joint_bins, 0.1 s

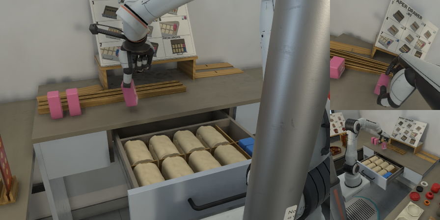R joints -19 6 105 -43 41 50, 667 156 241, 10 11 -99, 94 -33 6, 26, tips 23 34 155, 24 100 157, 9 64 89, -14 61 80, -31 59 72. Torso joints 390. Base. Camera -231 335 583, 85 -30 -44, -34 -94 -1

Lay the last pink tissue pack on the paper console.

126 134 121 138 124 113 22 128 128 128 128 128 128 128 128 128 128 128 128 128 128 128 128 128 128 128
